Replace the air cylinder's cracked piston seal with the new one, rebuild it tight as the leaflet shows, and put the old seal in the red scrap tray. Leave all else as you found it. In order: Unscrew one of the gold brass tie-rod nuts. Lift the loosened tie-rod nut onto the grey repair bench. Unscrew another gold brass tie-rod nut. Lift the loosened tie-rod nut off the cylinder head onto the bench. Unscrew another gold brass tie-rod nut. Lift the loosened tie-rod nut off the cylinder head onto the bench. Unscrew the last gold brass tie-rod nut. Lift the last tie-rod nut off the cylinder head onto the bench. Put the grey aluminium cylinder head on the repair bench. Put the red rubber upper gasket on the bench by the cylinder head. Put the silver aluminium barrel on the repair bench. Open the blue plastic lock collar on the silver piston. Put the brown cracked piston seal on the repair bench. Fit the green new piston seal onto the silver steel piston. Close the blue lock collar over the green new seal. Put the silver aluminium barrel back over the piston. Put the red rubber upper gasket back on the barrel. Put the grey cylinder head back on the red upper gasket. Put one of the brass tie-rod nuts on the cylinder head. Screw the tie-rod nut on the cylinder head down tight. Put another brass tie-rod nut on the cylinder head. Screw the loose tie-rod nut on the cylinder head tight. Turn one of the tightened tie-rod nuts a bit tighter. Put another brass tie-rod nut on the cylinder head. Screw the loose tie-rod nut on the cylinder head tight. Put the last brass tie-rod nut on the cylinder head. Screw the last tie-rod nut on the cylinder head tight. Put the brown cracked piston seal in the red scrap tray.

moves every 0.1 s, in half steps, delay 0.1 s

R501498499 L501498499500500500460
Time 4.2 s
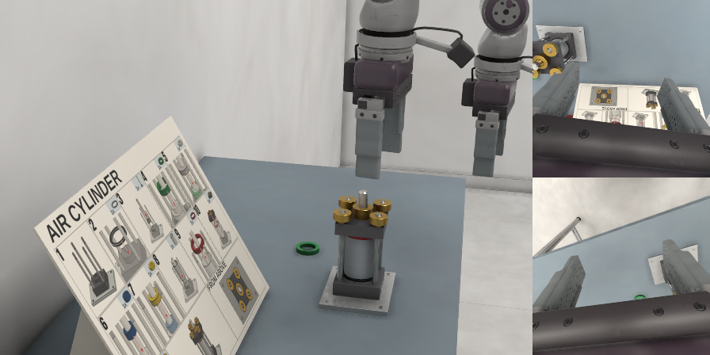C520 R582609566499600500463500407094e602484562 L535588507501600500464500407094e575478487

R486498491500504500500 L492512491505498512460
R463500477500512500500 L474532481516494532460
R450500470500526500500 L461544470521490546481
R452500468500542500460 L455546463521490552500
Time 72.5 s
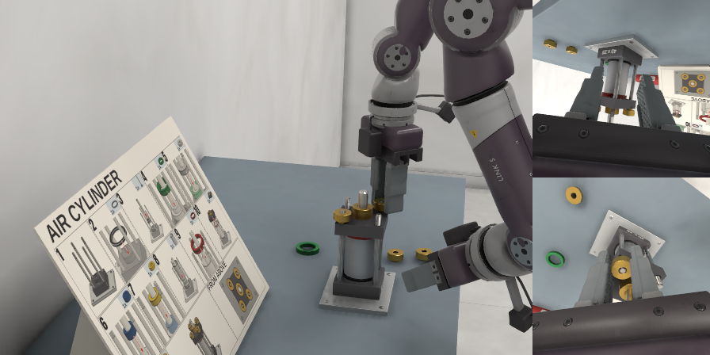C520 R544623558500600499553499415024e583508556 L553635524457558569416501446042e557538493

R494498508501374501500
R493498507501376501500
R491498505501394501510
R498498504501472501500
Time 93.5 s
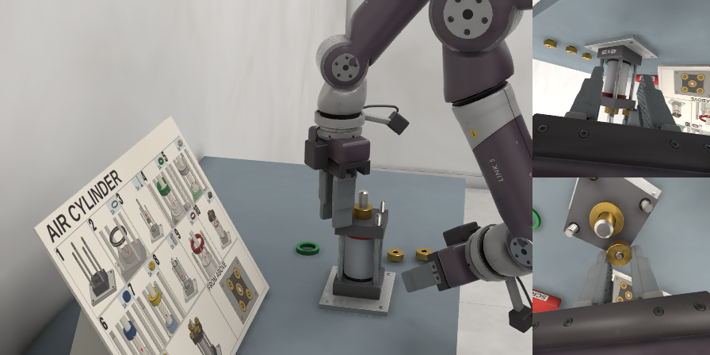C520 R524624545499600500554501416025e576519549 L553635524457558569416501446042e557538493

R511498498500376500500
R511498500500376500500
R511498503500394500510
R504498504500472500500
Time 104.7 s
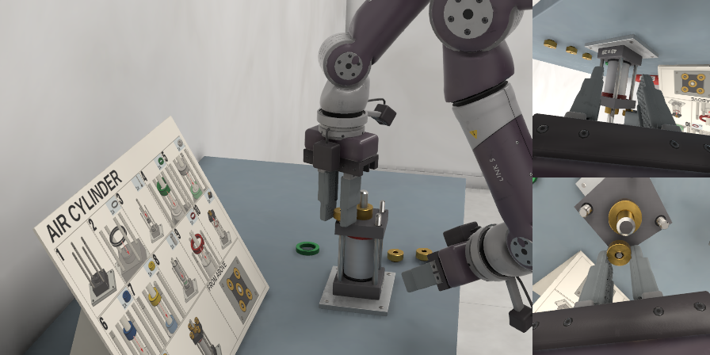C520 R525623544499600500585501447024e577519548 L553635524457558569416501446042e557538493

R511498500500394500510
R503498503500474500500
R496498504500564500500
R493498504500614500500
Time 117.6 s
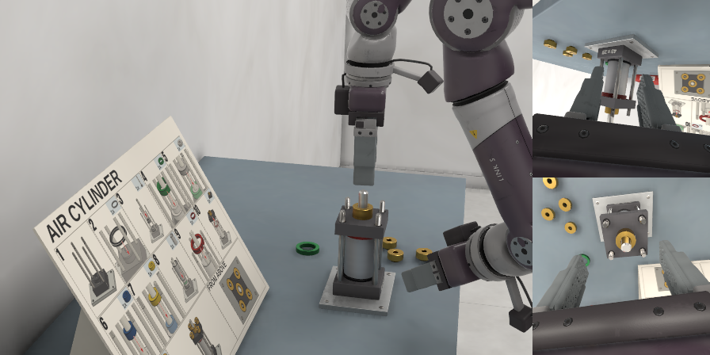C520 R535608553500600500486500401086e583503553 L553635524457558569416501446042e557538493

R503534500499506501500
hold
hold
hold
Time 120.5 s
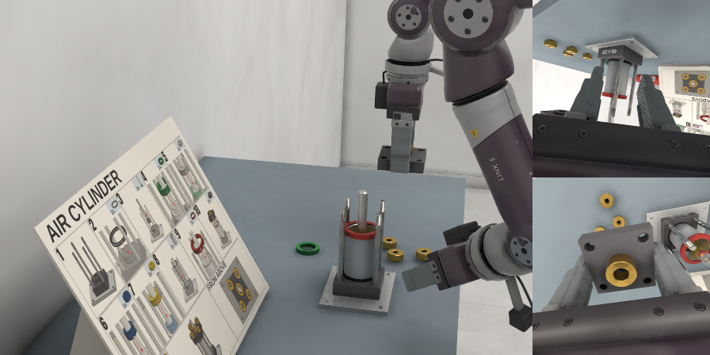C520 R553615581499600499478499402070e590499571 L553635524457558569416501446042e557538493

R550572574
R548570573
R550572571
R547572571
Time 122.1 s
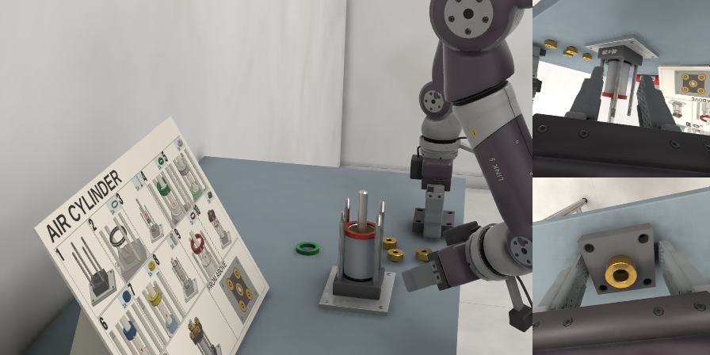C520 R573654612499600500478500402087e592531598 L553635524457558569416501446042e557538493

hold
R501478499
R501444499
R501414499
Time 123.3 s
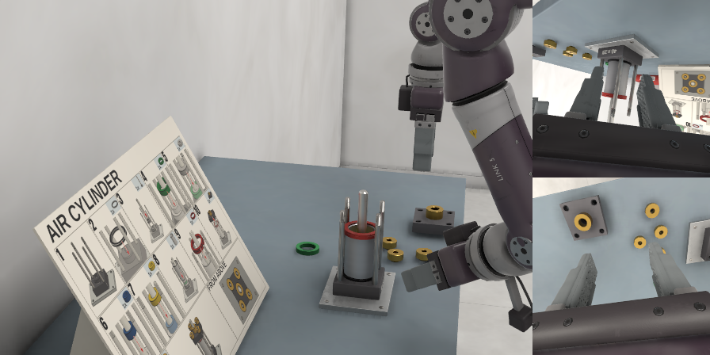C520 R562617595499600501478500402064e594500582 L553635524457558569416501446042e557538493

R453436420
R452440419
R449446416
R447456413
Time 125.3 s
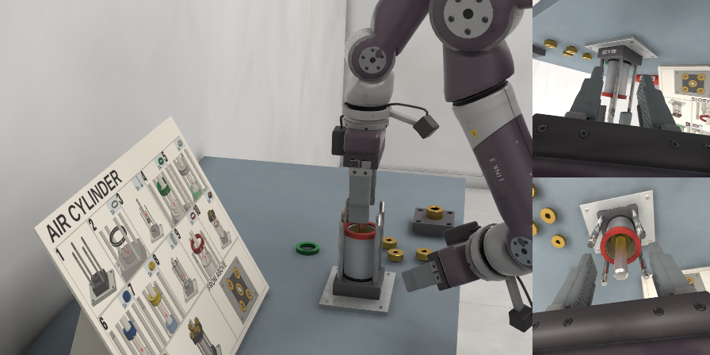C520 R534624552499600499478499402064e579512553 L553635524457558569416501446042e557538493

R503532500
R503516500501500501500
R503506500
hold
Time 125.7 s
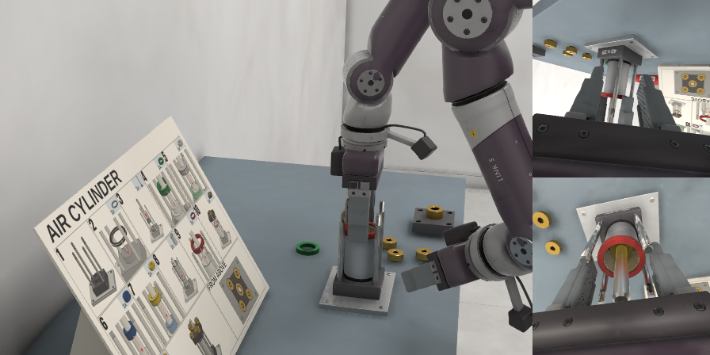C520 R534630552500600500478500402064e577518552 L553635524457558569416501446042e557538493

hold
R501498501500500500460
R501498501500500500460
R503498500500500500460
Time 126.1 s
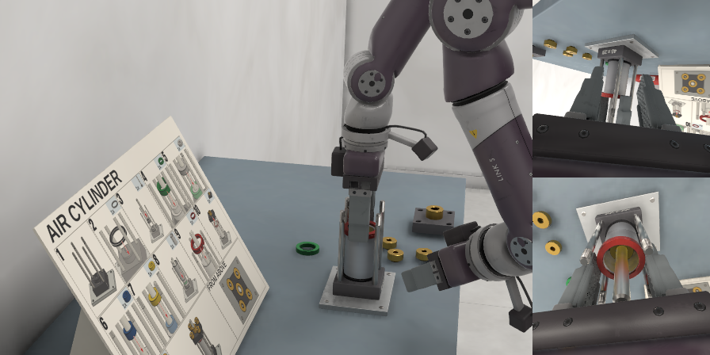C520 R534631552499600500478500402054e577518552 L553635524457558569416501446042e557538493

R501498499500500500490
R501492499500500500490
R503462500500500500490
R504426502
R504400504
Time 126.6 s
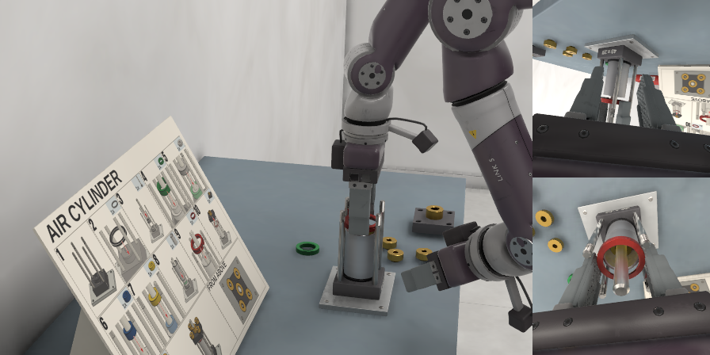C520 R534628552500600500478500402053e578516552 L553635524457558569416501446042e557538493

R511396512
R530428544
R551472575
R562510593
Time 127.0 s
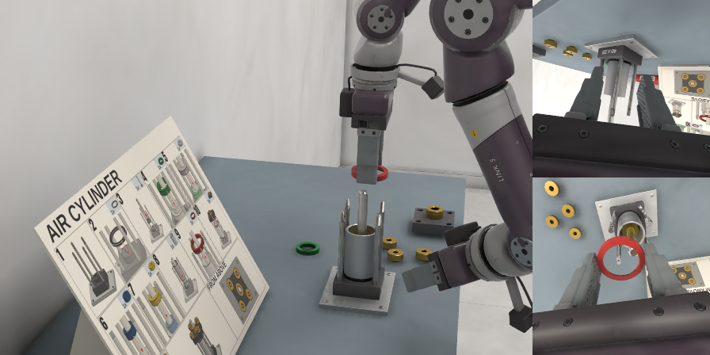C520 R538609557499600500478500402053e585501555 L553635524457558569416501446042e557538493

R562528596
R560542594
R559550590
R559554587
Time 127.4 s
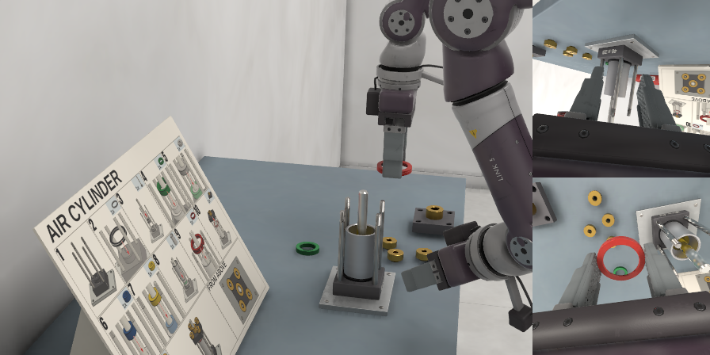C520 R550616577500600500478500402053e588500566 L553635524457558569416501446042e557538493

R556554584501500501500
R556556584
R556556584
R556556584
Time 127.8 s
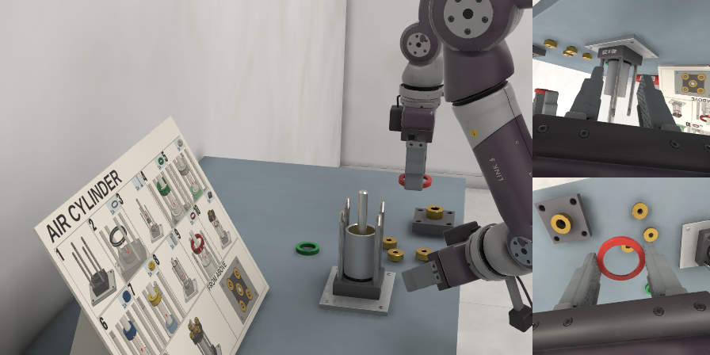C520 R561628594499600499478499402053e590507580 L553635524457558569416501446042e557538493

R554556581
R548556570
R538550555
R523530531
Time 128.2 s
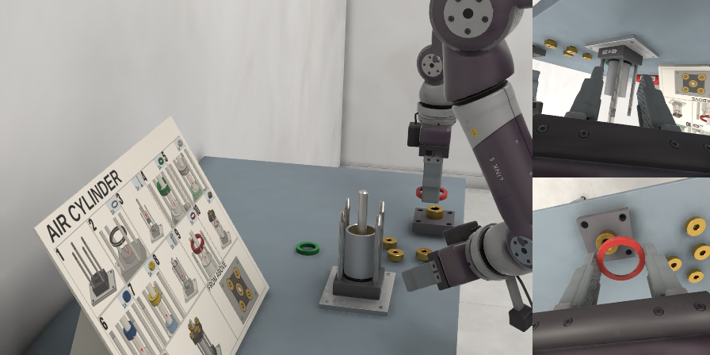C520 R571639610499600499478499402053e593516593 L553635524457558569416501446042e557538493

R510510510
hold
hold
hold
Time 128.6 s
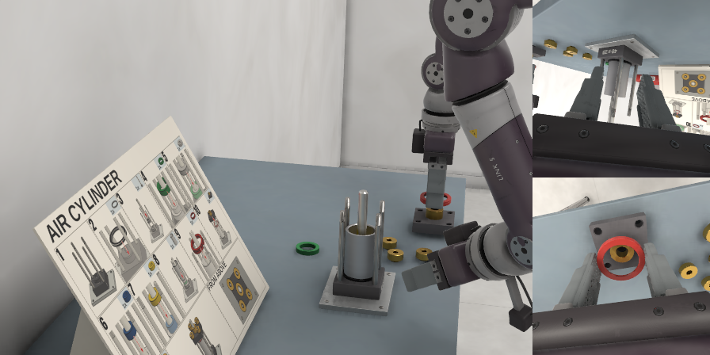C520 R573642612499600500478500402053e594520596 L553635524457558569416501446042e557538493

hold
hold
R500498497
hold
hold
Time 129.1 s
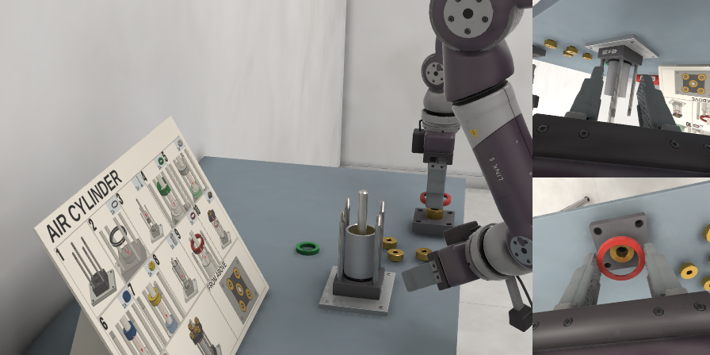C520 R573642612499600500478500402053e594520596 L553635524457558569416501446042e557538493

hold
R501518499
R503536497499502499500
R503536497
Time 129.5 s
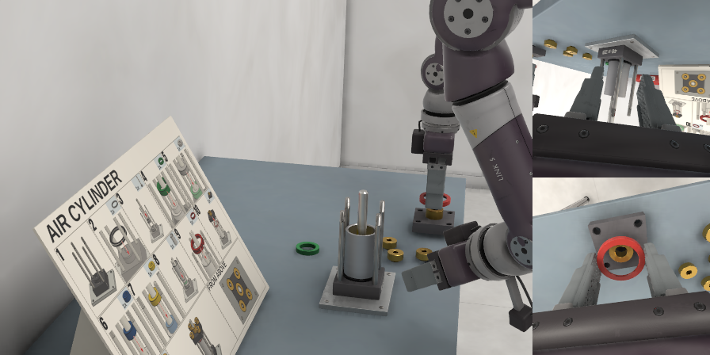C520 R573643612499600500478500402053e593521597 L553635524457558569416501446042e557538493

R501522499
R501510499
hold
hold
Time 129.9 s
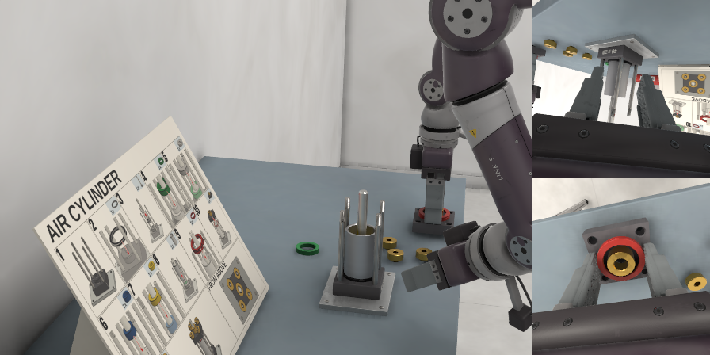C520 R573649612500600500477500403053e592526597 L553635524457558569416501446042e557538493

hold
R501498499500500500510
hold
hold
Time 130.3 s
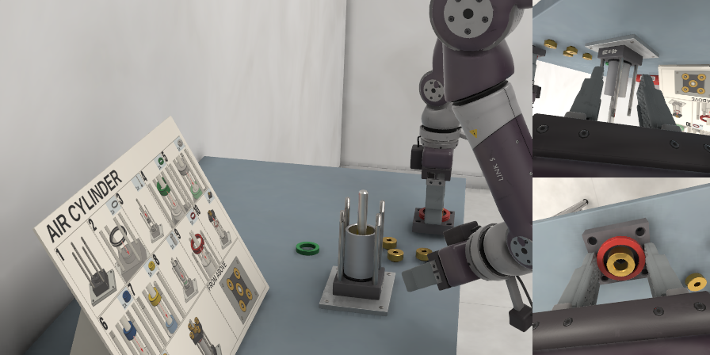C520 R573649612500600500477500403063e592526597 L553635524457558569416501446042e557538493

hold
R501492499
R501462499
R501430499
R496408490
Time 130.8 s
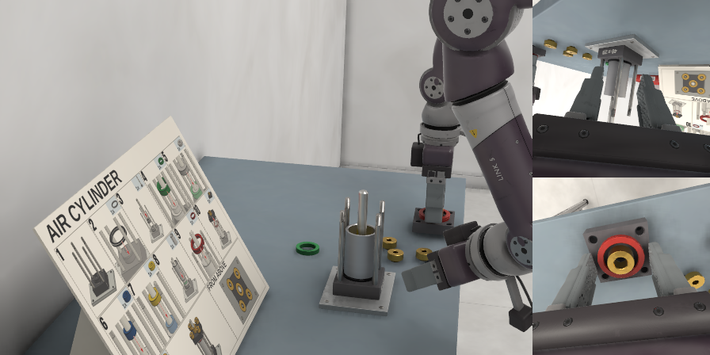C520 R573646612500600500477500403063e593524597 L553635524457558569416501446042e557538493

R488402476500500500496
R473412454
R461426435
R455434425
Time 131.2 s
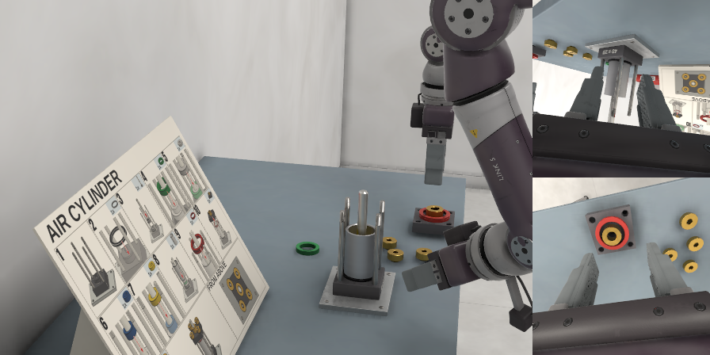C520 R570628607499600500477500403059e595507590 L553635524456558569416500446042e557538493

R452436422
R453438420
R453438420
R453438420
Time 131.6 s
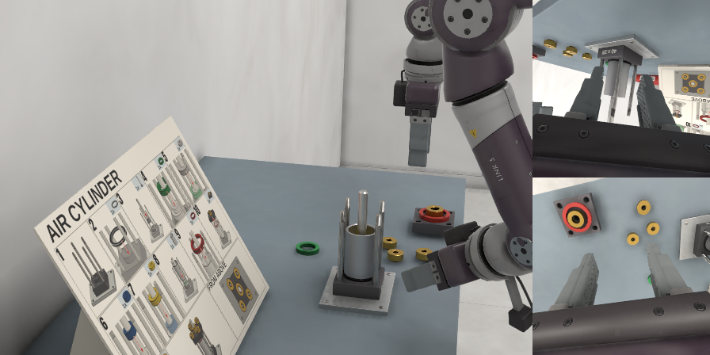C520 R560615592500600501477501403059e594498578 L553635524457558569416501446042e557538493

R451440420
R449450416
R448458412
R445474409
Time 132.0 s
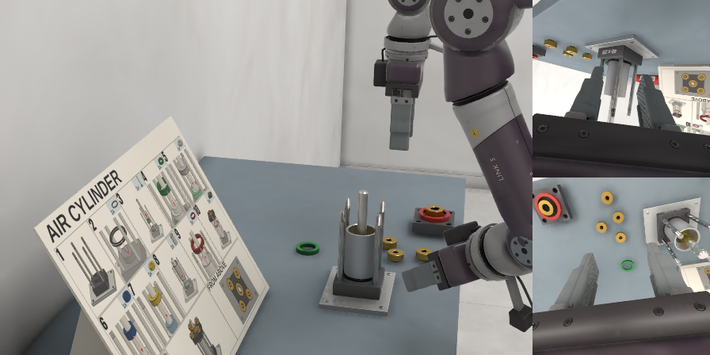C520 R550603576500600501477500403059e594492566 L553635524457558569416501446042e557538493

R444492410
R448516415
R456540426
R474572451
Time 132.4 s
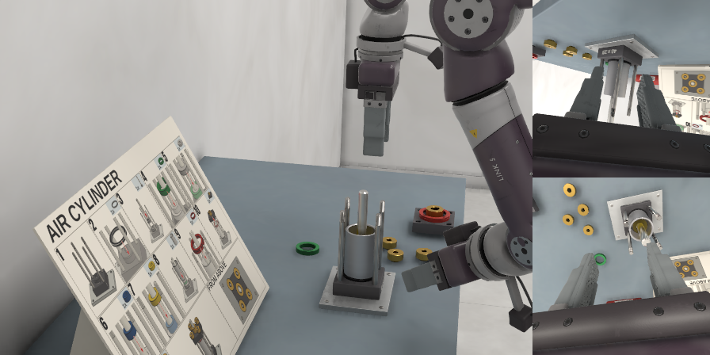C520 R538601558500600500477500403059e588496556 L553635524457558569416501446042e557538493

R488594478
R500596494
R503582500
R504550499
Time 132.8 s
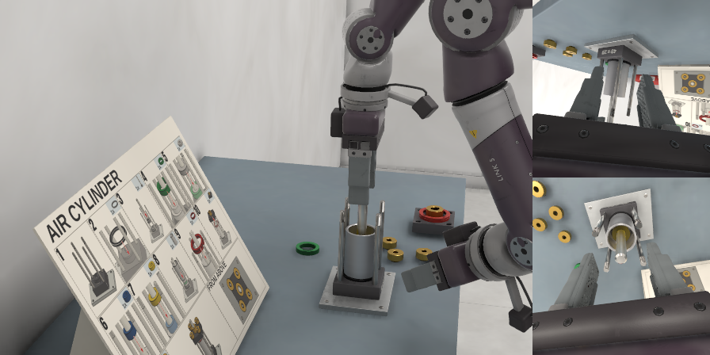C520 R534618552500600500477500403059e581509553 L553635524457558569416501446042e557538493

hold
hold
hold
R501524501
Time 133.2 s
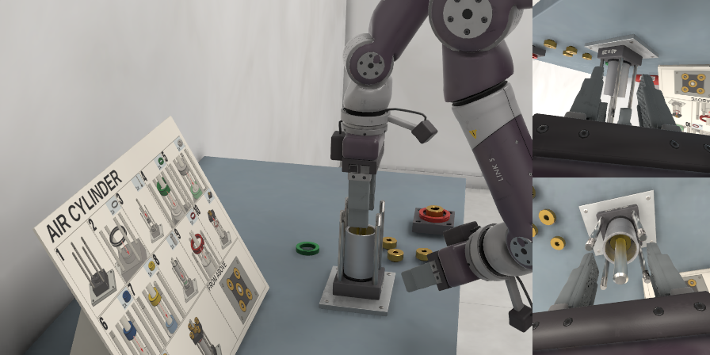C520 R534625552500600500477500403059e579514553 L553635524457558569416501446042e557538493

R501548501501498501500
R504550502
R503534500
R503516500
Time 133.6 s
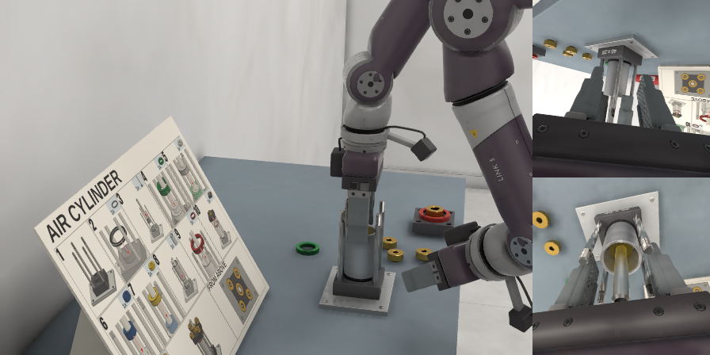C520 R534632552500600500478500402059e577519552 L553635524457558569416501446042e557538493

R503506500
hold
hold
R503498500500500500460
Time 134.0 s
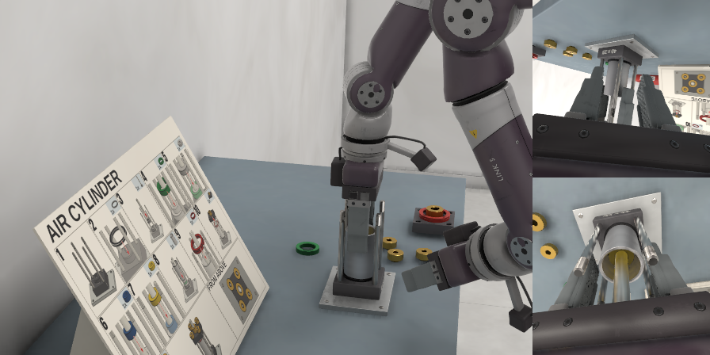C520 R534635552499600500478500402059e577522552 L553635524457558569416501446042e557538493

R503498500500500500460
R503498500500500500460
R503498500500500500490
R503492500500500500490
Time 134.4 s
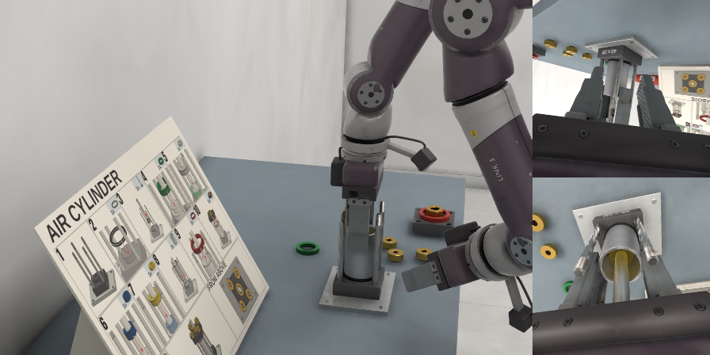C520 R534634552499600500478500402046e577521552 L553635524457558569416501446042e557538493

R503460500500500500490
R503424500
R503396500
R504386499500500500500
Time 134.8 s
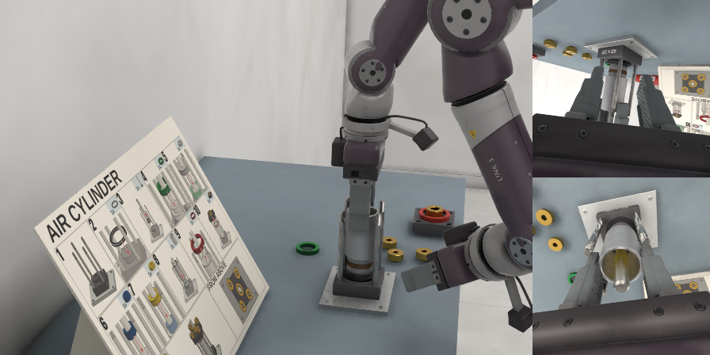C520 R534624552499600500478500402046e579515553 L553635524457558569416501446042e557538493

R503382500
R503382500
R504386507
R506394519
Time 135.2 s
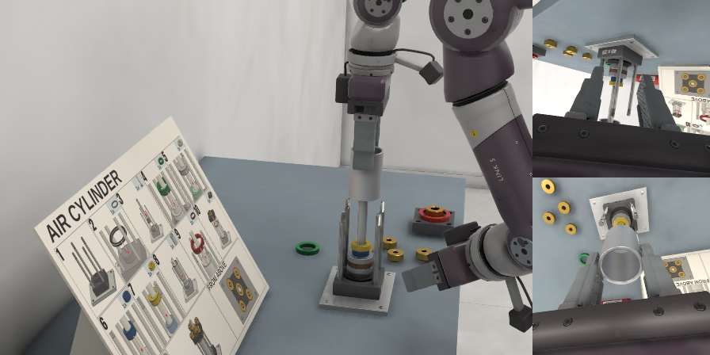C520 R534603552498600500478500402046e586498553 L553635524457558569416501446042e557538493

R515434554
R522474591
R527506611
R526520613
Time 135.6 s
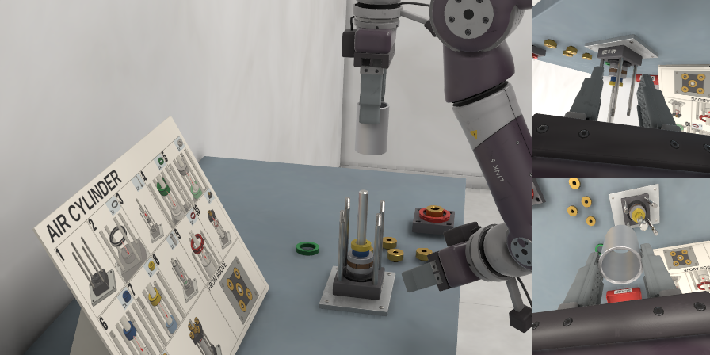C520 R538589565499600500478499402046e593490558 L553635524457558569416501446042e557538493

R526536607
R524544603
R526548601
R526550601
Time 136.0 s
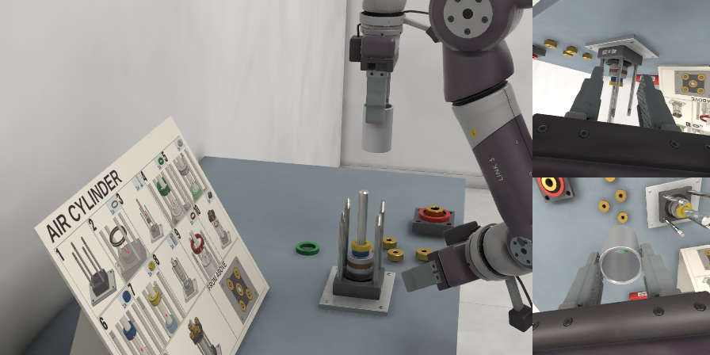C520 R543597587499600499478499402046e593493570 L553635524457558569416501446042e557538493

R526552601
R524550603
R523550601501500501500
R525552600
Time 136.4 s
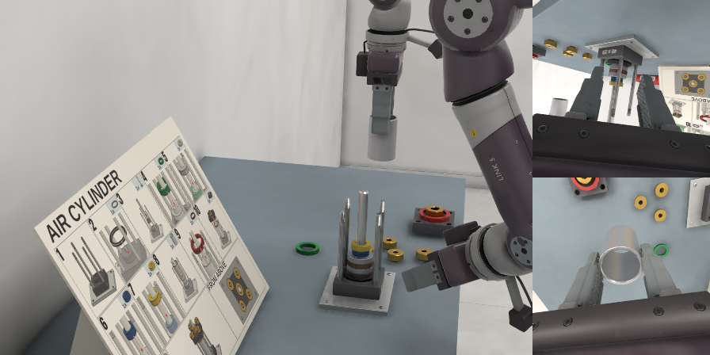C520 R548608608499600499478499402046e592501583 L553635524457558569416501446042e557538493

R525556597
R522560591
R516578567
R508596539
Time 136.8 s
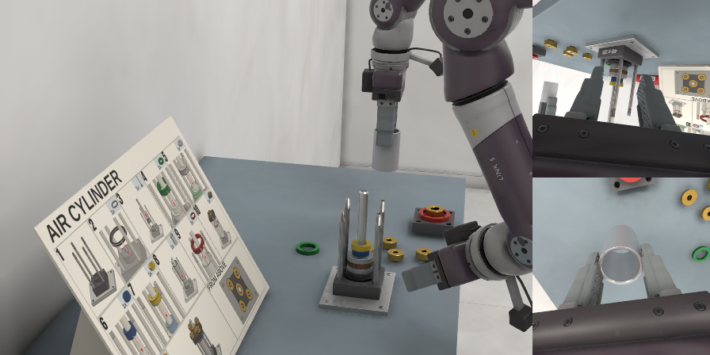C520 R552621628499600499478499402046e592513597 L553635524457558569416501446042e557538493

R504598516
R501586504
R501558499
R501534499
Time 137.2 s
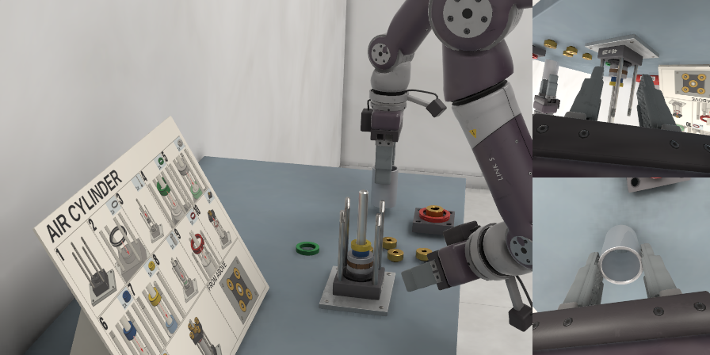C520 R553640631500600499478499402046e590530602 L553635524457558569416501446042e557538493

R501514499
hold
hold
hold
R500500497500500500513
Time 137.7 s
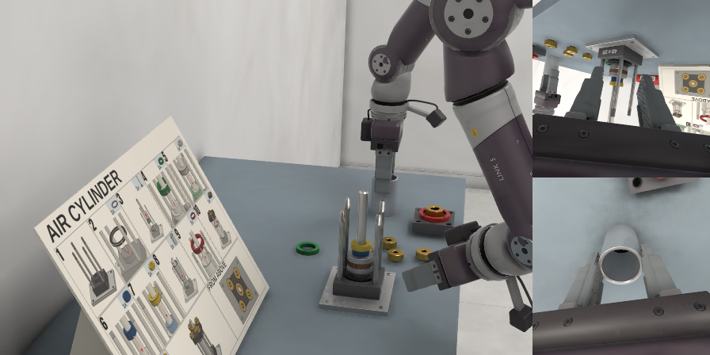C520 R553643631499600500478500402046e590534602 L553635524457558569416501446042e557538493

hold
hold
R501498499
hold
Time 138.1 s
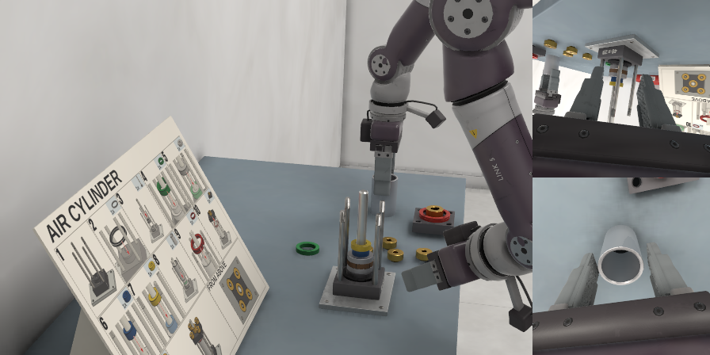C520 R553643631499600500478500402059e590534602 L553635524457558569416501446042e557538493

hold
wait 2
R502480496500498500500 L490502515
R500446492500496500500 L473508544
R495426474500492500500 L459512565
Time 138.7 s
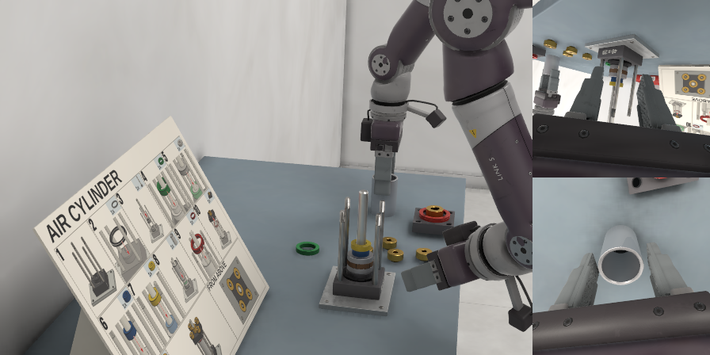C520 R553643631499600500478500402059e590533602 L553635524457558569416501446042e558538494

R489430444500486500500 L455512572
R486442417500484500471 L465508554
R481452400500482500500 L482502525
R480458396499480499500
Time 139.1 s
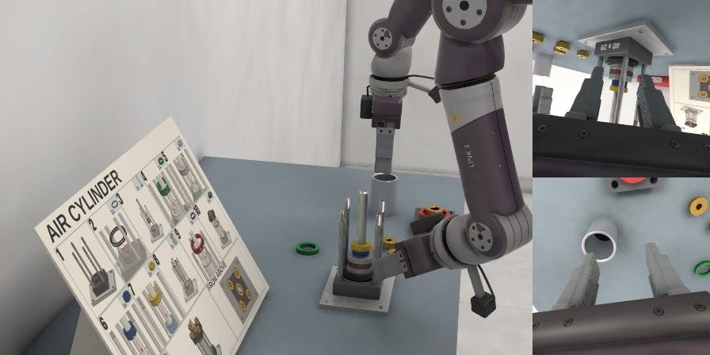C520 R551629621498600501487501401041e589518595 L544638539456558569416500446042e560538504

R480462396499482499500
R481462397499482499500
R481462397499482499500
R480462399499480499500
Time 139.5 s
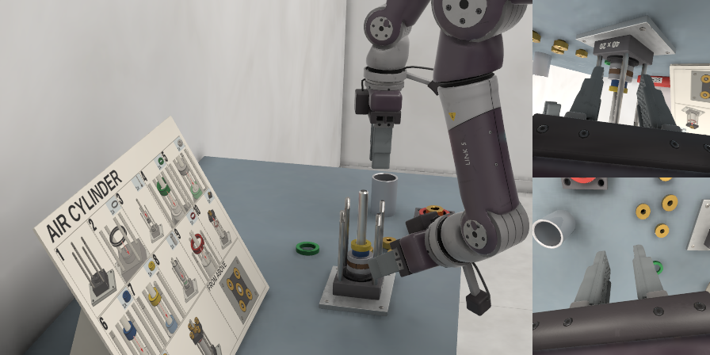C520 R546621600499600501500501400030e587509582 L543638539456558569416501446042e561537505

R478464397497480500500
R480464396497482500500
R481462397499482499500
R480466396500482500500 L503498500
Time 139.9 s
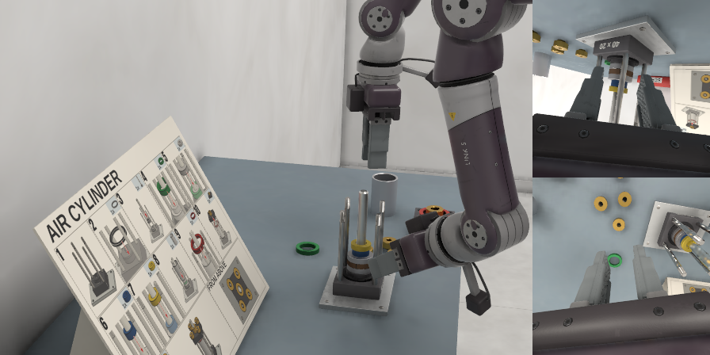C520 R541613580499600501513501401030e586503569 L543638539456558569416500446042e561537505

R478476394500480500500
R481492403497482500500
R485510419497486500500
R489516444
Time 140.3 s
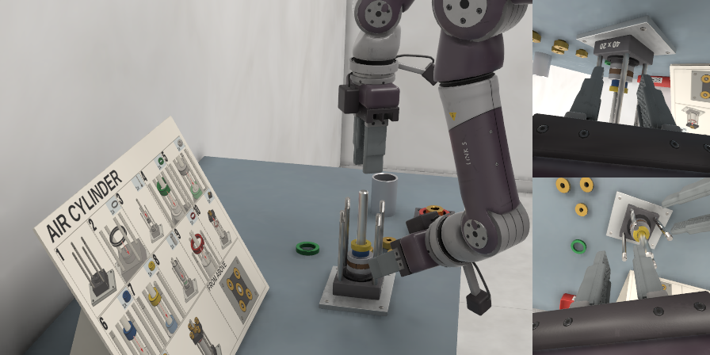C520 R536609559499600501526501403030e585501557 L544638539456558569416501446042e561537505

R495508474500496500500
hold
hold
hold
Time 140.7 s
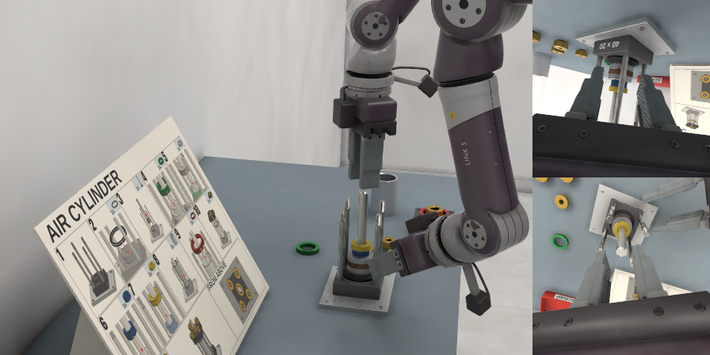C520 R534611552499600501530501405030e584504552 L543638539456558569416501446042e561537505

hold
hold
L500498497
hold
hold
